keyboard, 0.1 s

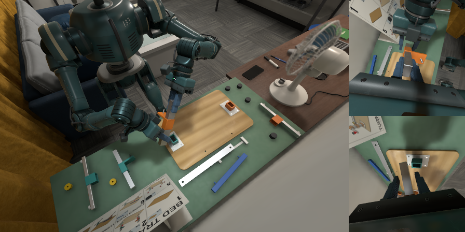R -63 558 275, 50 87 2, -58 32 75, 41. L -26 467 343, -28 78 -56, -59 32 74, 18. Base. Camera 697, -3 83 55, 100 4 0

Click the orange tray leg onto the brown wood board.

R> z3 L> x17
